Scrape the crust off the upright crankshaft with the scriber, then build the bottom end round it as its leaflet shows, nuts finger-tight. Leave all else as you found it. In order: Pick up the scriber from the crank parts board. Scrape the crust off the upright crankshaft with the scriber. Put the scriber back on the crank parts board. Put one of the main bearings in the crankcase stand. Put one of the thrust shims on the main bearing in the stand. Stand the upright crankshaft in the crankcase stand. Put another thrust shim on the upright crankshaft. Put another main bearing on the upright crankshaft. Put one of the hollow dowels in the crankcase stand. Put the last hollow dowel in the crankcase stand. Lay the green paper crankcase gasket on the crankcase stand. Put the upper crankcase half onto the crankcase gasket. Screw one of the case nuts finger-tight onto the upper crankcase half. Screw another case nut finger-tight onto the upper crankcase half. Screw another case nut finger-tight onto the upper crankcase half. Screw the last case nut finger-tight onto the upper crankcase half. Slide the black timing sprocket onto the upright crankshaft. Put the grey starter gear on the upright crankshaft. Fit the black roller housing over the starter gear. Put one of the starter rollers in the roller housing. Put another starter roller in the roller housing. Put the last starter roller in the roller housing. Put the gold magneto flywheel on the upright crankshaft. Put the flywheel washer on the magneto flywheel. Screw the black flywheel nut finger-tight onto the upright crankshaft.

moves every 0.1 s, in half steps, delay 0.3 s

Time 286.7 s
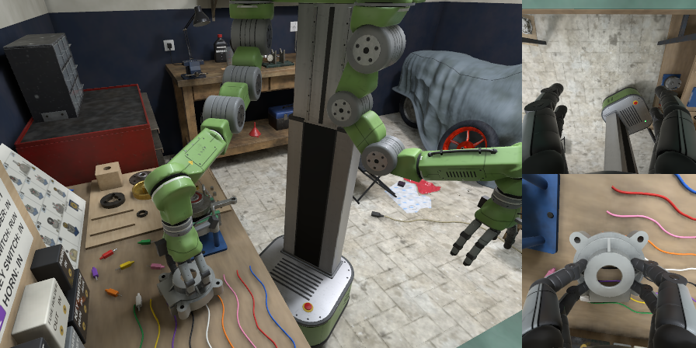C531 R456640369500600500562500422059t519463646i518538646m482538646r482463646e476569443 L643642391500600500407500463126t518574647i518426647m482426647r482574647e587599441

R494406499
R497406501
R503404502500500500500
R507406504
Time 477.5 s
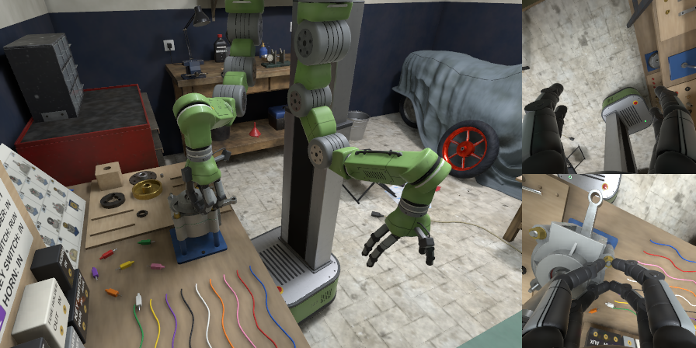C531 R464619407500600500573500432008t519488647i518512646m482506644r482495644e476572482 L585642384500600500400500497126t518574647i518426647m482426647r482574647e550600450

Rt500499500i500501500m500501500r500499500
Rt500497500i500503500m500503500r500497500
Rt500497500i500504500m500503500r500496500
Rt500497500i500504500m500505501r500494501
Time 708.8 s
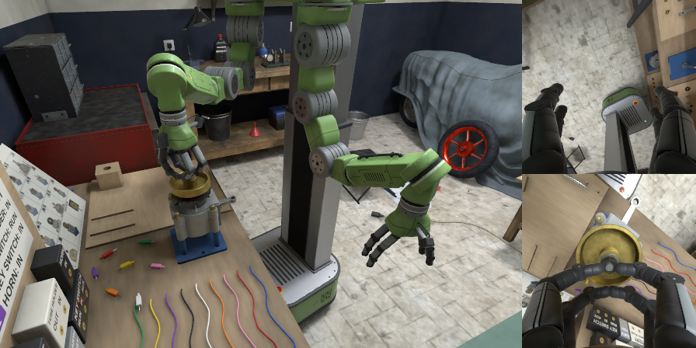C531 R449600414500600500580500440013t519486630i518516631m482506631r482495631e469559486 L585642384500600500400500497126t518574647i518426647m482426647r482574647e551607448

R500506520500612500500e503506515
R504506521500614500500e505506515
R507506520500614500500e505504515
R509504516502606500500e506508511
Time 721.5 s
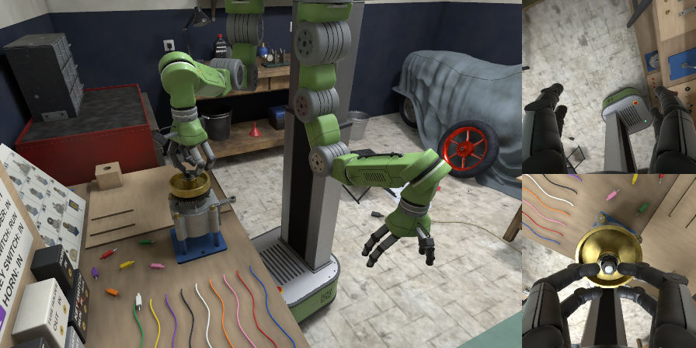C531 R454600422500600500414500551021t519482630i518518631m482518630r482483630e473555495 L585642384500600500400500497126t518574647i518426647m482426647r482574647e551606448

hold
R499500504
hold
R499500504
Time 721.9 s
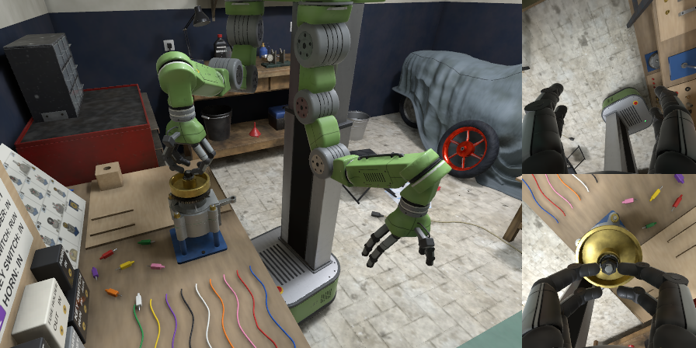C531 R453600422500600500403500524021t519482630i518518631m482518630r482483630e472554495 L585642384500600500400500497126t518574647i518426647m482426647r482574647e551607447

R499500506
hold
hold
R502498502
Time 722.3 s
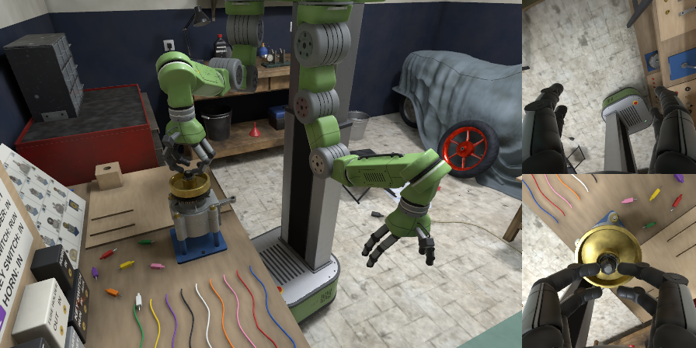C531 R453600422500600500403500524021t519482630i518518631m482518630r482483630e472554495 L585642384500600500400500497126t518574647i518426647m482426647r482574647e551607448

hold
Rt500505500i500495500m500495500r500504500
hold
Rt500501500i500495500m500495500r500505500
Rt500498500i500499500m500495500r500504501
Rt500500499i500498499m500499500r500501500
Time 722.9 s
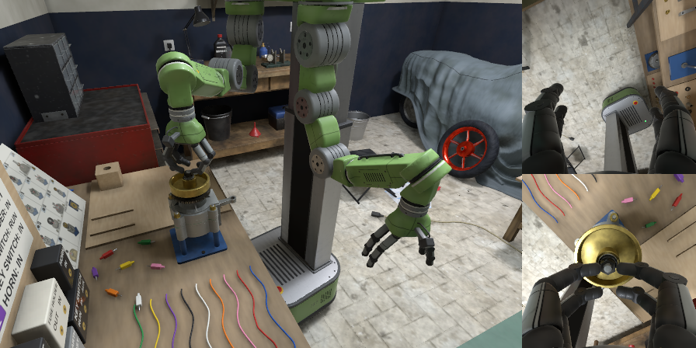C531 R453600422500600500403500524017t519484631i518516631m482516631r482484630e472555496 L585642384500600500400500497126t518574647i518426647m482426647r482574647e551607448

R502500502500504500500t500504498i500494497m500496498r500504498
R506500501500530500500r500503497
R511498498500570500500t500505499m500496498r500504498
R513500496500600500500i500494498
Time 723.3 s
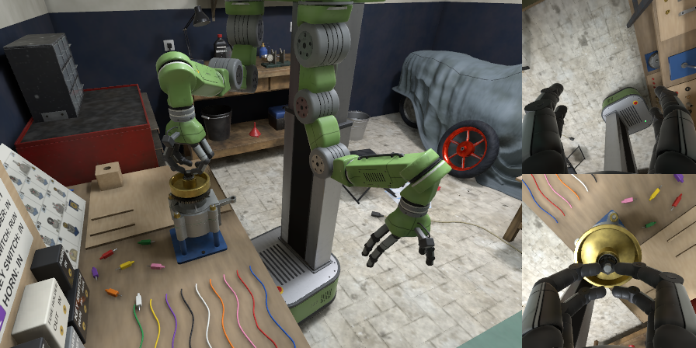C531 R453600423500600500403500525016t519483630i518515631m482512630r482488630e472555496 L585642384500600500400500497126t518574647i518426647m482426647r482574647e551607448

R514500492500610500500
R512500490500610500500i500494497
R508502487500610500500e501508482
R504502487500612500500t500504498e499504482
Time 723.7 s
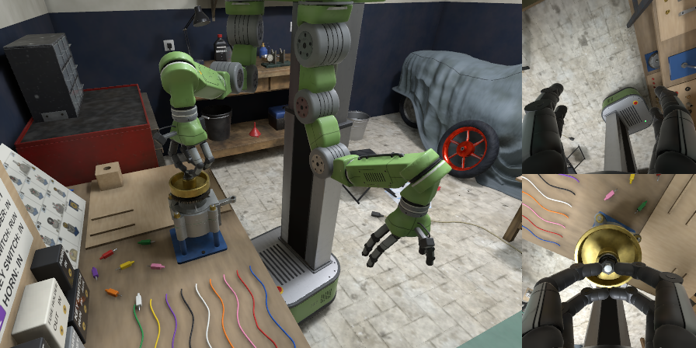C531 R455600421500600500429500570014t519485631i518514631m482508628r482492628e473557494 L585642384500600500400500497126t518574647i518426647m482426647r482574647e551607448

R501502486500612500500e497500481
R497500485500612500500e495504481
R494500487500610500500e495502483
R490500488500610500500e493504482
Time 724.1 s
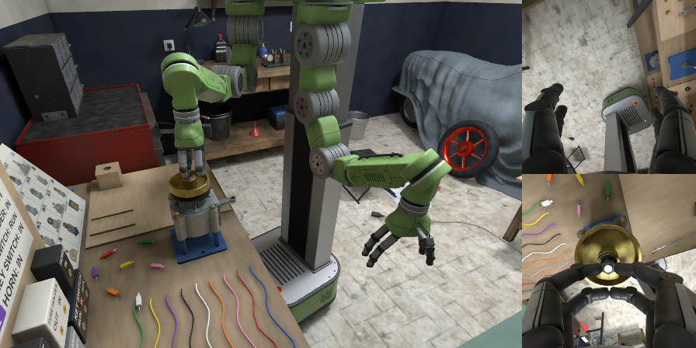C531 R456600418500600500501500600014t519485631i518514631m482508628r482492628e473559491 L585642384500600500400500497126t518574647i518426647m482426647r482574647e551607448

R487500492498612500500e492500486
R485500493498612500500e492504488 Le500498498
R484500497500610500500e492500490
R482502501500612500500e491504492 Le500498498
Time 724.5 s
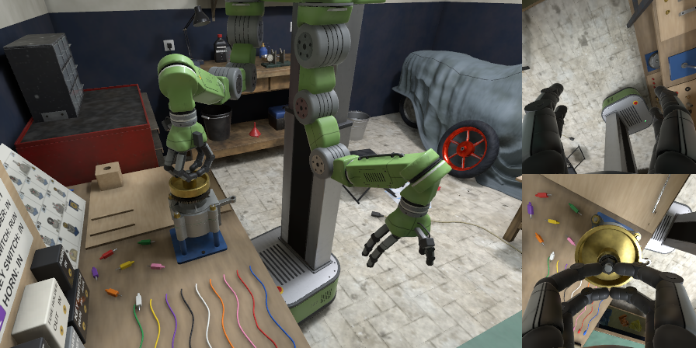C531 R455600415500600500572500569014t519485631i518515631m482508628r482492628e472559487 L585642384500600500400500497126t518574647i518426647m482426647r482574647e551607447

R481502503500612500500e491504496
R482500507500610500500e492502501
R484500511500610500500i500492497m500499499e493502505
R485500514498612502500t500505498m500498499r500502499e495502507
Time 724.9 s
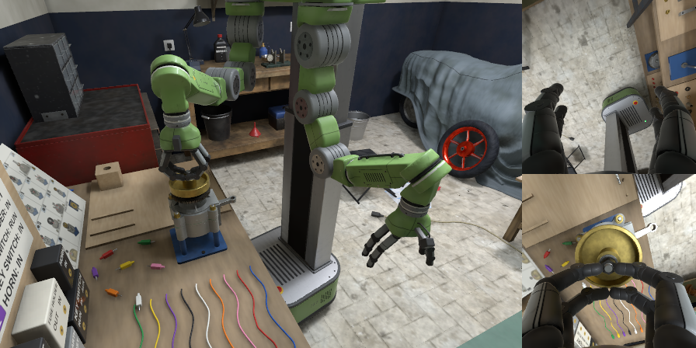C531 R451600414500600500600500496014t519485630i518515631m482508628r482492628e470560485 L585642384500600500400500497126t518574647i518426647m482426647r482574647e551607448

R489500516500610502500i500490496m500497499e496500509
R490502519500610500500t500506497i500490495m500497498r500503498e498502512
R494502519500612500500i500489494m500497498r500503498e498504512
R496502520500612500500t500507496i500488494m500496498r500504498e501506514
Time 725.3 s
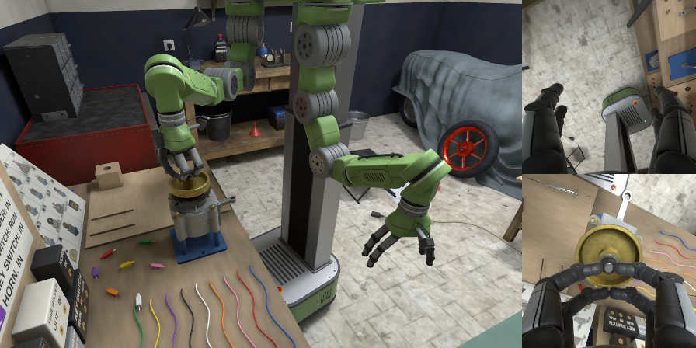C531 R448600415500600500566500425014t519485631i518515631m482507628r482493628e469560486 L585642384500600500400500497126t518574647i518426647m482426647r482574647e551607448

R500502520500610500500i500487494m500496498r500505498e503504515
R504502521500610500500t499508495i500486493m500495497r500505497e505502515
R509502520500612500500e506510513
R507502516500588500500t500509495i500485492m500493496r500506496
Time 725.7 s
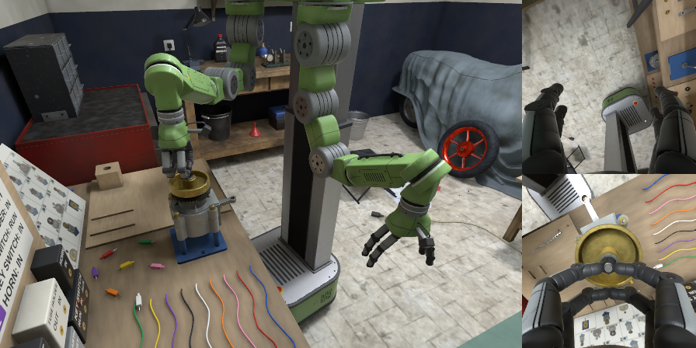C531 R447600418500600500493500400014t519485631i518515631m482506627r482493627e468560489 L585642384500600500400500497126t518574647i518426647m482426647r482574647e551607448

R504502509500544500500
Rt500510494i500483490m500492495r500508495
Rm500491495r500509495
Rt500511494i500482490
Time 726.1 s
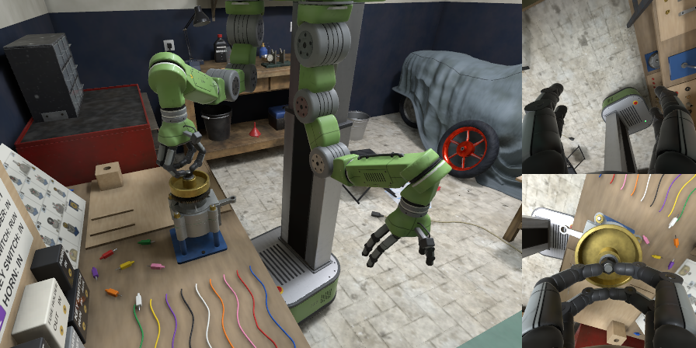C531 R448600421500600499431499427013t518485630i518514631m482506627r482494627e469562492 L585642384500600500400500497126t518574647i518426647m482426647r482574647e551607448

Rt500506497i500490495m500495497r500505497
Rt501500500i500499500m500500499r500501500
Rt500499500i500501500m500501500r500499500
Rt500498500i500502500m500502500r500498500
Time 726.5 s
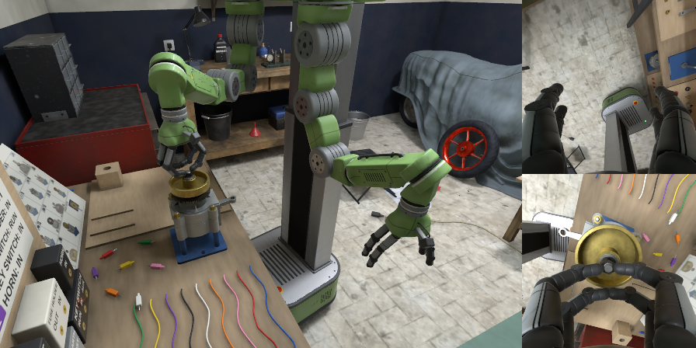C531 R448600421500600499430500428013t518485630i518514631m482506628r482494628e469562492 L585642384500600500400500497126t518574647i518426647m482426647r482574647e551607448

Rt500497500i500503500m500502500r500497500
Rt500497500i500503500m500503500r500497500
R502498502500500500500t500496500i500504500m500504500r500496500
Rt500498500i500502500m500507501r500494501
Rt500501500i500501500m500507502r500494502
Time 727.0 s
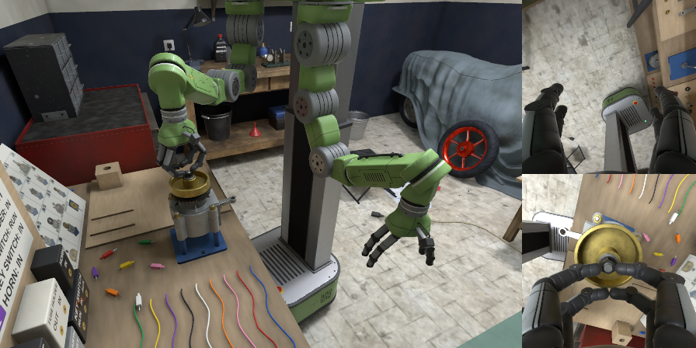C531 R448601421500600500430500428017t519483630i518516631m482508628r482492628e469563492 L585642384500600500400500497126t518574647i518426647m482426647r482574647e551607448

Ri500499500r500495502
R498498500500476500500m500503502
R495498495500434500500m500502501r500498501
R494498491500400500500
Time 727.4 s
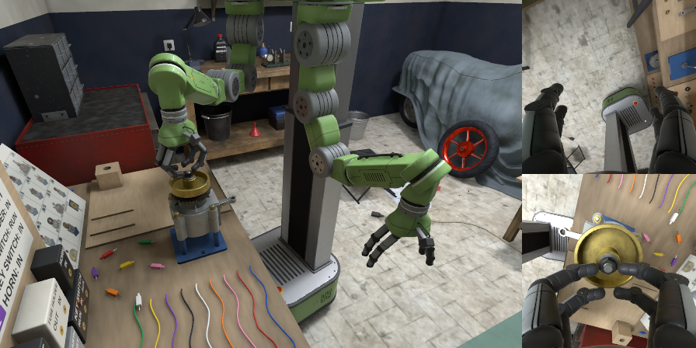C531 R448601421500600500430500428023t519480630i518519631m482514629r482486629e469563492 L585642384500600500400500497126t518574647i518426647m482426647r482574647e551607448

R494498487500388500500
R499498486498388500500
R503498486498390500500
R506498487498390500500r500499500e503470492
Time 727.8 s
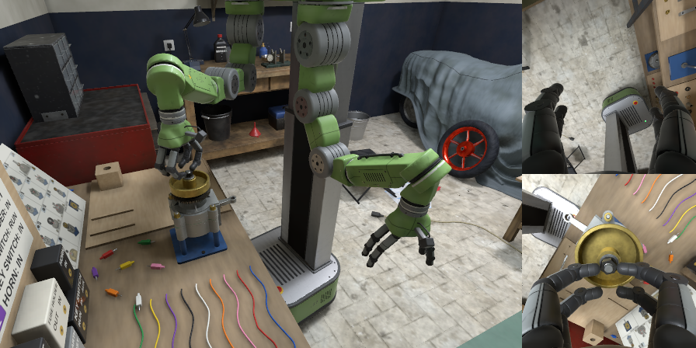C531 R447601420500600500464500407021t519482630i518518631m482518630r482483630e469560491 L585642384500600500400500497126t518574647i518426647m482426647r482574647e551607448

R508496487498388502500e504478491
R512498490498388502500e506488491
R514500492500388500500e506498491
R517498495500388500500e505498493
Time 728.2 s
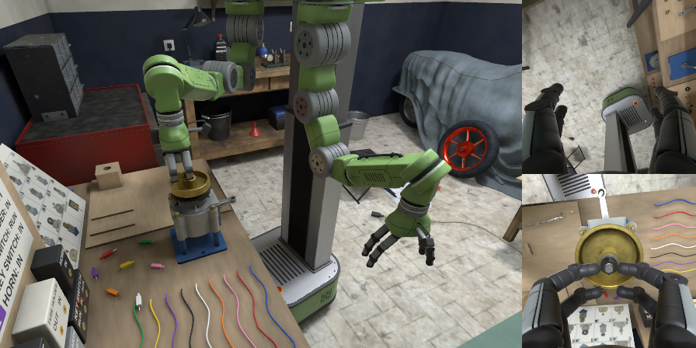C531 R447601416501600500543500410021t519482630i518518631m482518630r482482630e469554489 L585642384500600500400500497126t518574647i518426647m482426647r482574647e551607448

R518498499500388500500e509500498
R518498503500390500500e508502499
R517500507500390500500e508504501
R517498509500388500500e509502506
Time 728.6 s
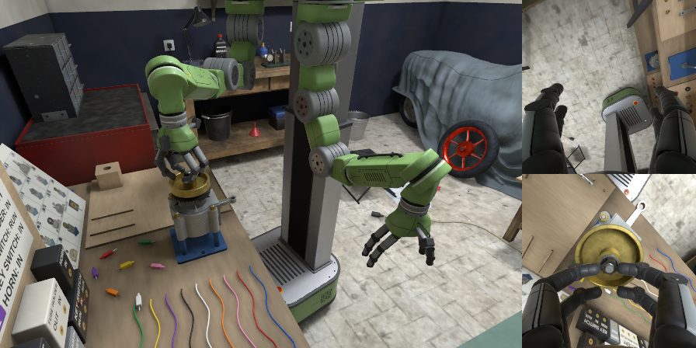C531 R450601414500600500595500469021t519482630i518518631m482518630r482482630e470553487 L585642384500600500400500497126t518574647i518426647m482426647r482574647e551607448

R514498511498388500500e509504508
R514498515498388500500e508502512
R511500518500388500500e506504511
R509498518500388500500e506502511
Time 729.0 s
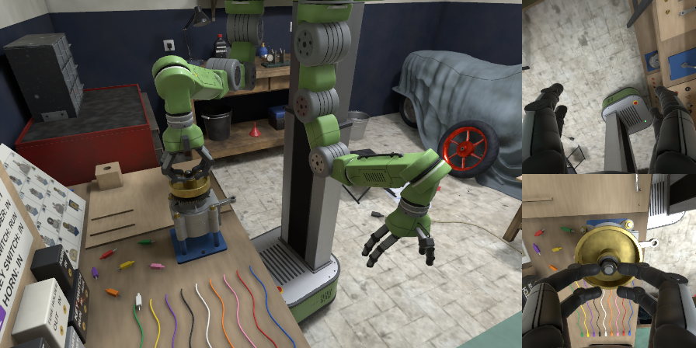C531 R454601414500600500588500547021t519482630i518518631m482518630r482482630e472553488 L585642384500600500400500497126t518574647i518426647m482426647r482574647e551606448

R505498519500388500500e504502513
R500498520500388500500e502504513
R496498520500390500500e500504512
R494498519500388500500e500500512 Le500502498
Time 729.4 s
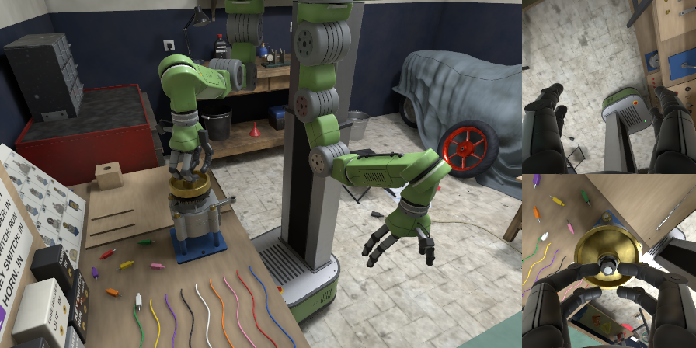C531 R456601417500600500527500596021t519482630i518518631m482518630r482482630e473554491 L585642384500600500400500497126t518574647i518426647m482426647r482574647e551606448

R490500519500388500500e498502510
R489500516500388500500e497500508
R486498512500388500500e495496505
R488498508500412500500
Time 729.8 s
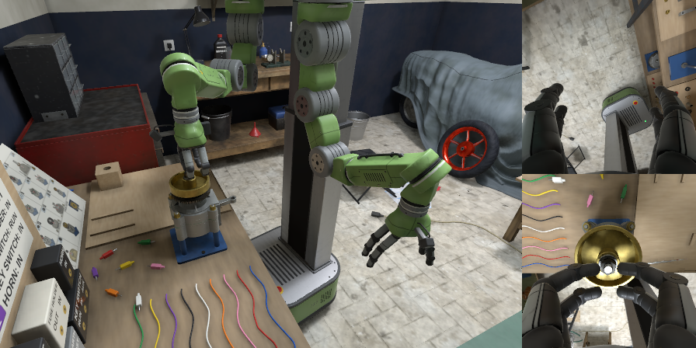C531 R455601420500600500450500587021t519482630i518518631m482518630r482482630e473555494 L585642384500600500400500497126t518574647i518426647m482426647r482574647e551606448

R495498505500456500500
R499498504500488500500
hold
hold
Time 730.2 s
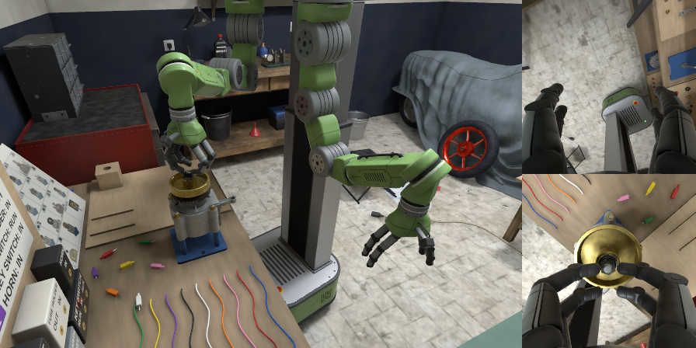C531 R453601422500600500404500529021t519482630i518518631m482518630r482482630e472554496 L585642384500600500400500497126t518574647i518426647m482426647r482574647e551606448

Rt500505500i500495499m500495500r500505500
Ri500495499
Rt500501500i500495500r500505500
Rt500498500i500501500m500495500r500505500
R500500502500502500500t500502498i500496498m500496498r500504498
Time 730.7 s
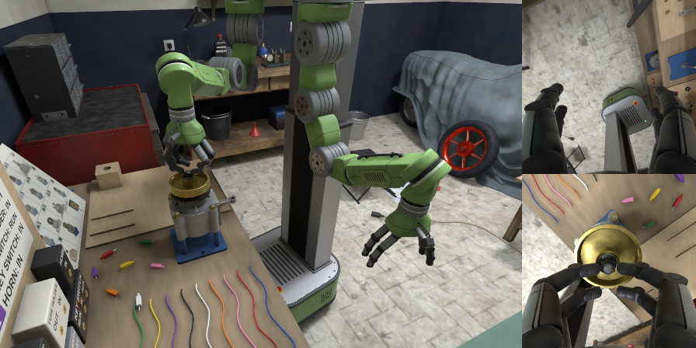C531 R453601423500600500403500524018t519483630i518517631m482517630r482483630e472554496 L585642384500600500400500497126t518574647i518426647m482426647r482574647e551606448

R502500502500506500500t500504498i500495497m500496498r500503498
R506498501500530500500t500505499i500494498m500497498r500503498
R510498500500570500500
R513500496500598500500
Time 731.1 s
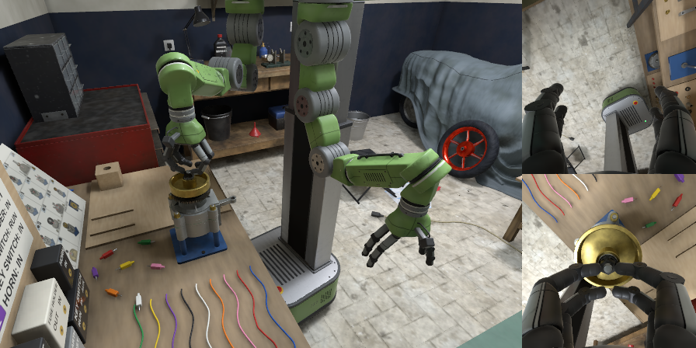C531 R453601423500600500403500524016t519484630i518515630m482511630r482489630e472554496 L585642384500600500400500497126t518574647i518426647m482426647r482574647e551606448

R514502492500610500500
R510502488500612500500
R508502487500610500500
R504502487500610500500e499512482
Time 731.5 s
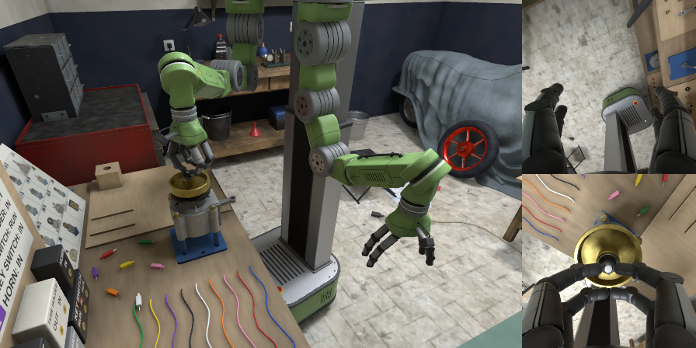C531 R454600422500600500422500562014t519485631i518514630m482508628r482492628e473556495 L585642384500600500400500497126t518574647i518426647m482426647r482574647e551606448

R501502486500612500500e499506482
R497502485500612500500e497502481
R494502487500612500500e495504481
R490502490500610500500e493502484
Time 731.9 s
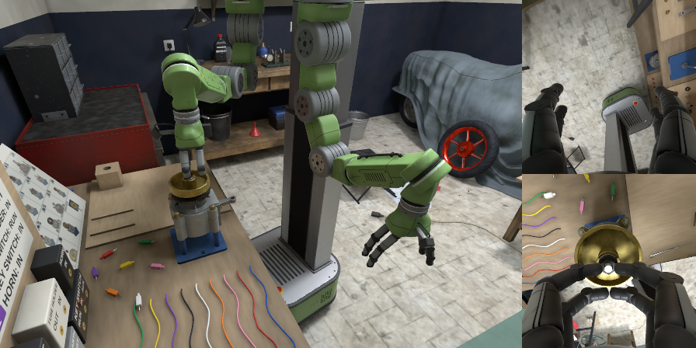C531 R456600419500600500490500600014t519485631i518515630m482508628r482492628e473560491 L585642384500600500400500497126t518574647i518426647m482426647r482574647e551606448

R487502492500610500500e492502486
R485502493500610500500e492500488
R484502497500612500500e492502490
R482502501498612500500e491502494
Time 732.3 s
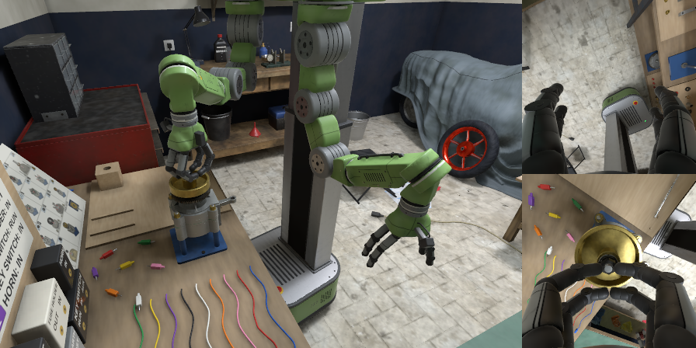C531 R455600415500600500565500576014t519485631i518515630m482508628r482492628e472560487 L585642384500600500400500497126t518574647i518426647m482426647r482574647e551607448

R481502503498612500500e491504496
R482502507500612500500e492506499
R484502511500610500500e493504503
R485502514500610500500e495502507
